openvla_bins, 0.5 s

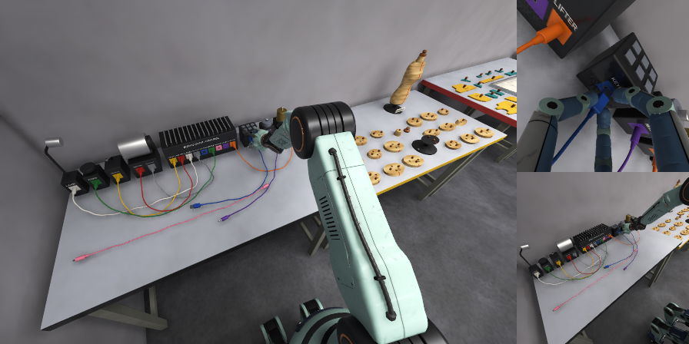R -18 -153 971, -36 -15 92, 73 -66 18, 19, tips 0 -16 147, 20 11 147, -12 8 146. Base. Camera 681, 0 -67 -75

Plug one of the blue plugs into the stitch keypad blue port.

126 128 129 128 128 128 8 128 128 128 128 128 128 128 128 128 128 128 128
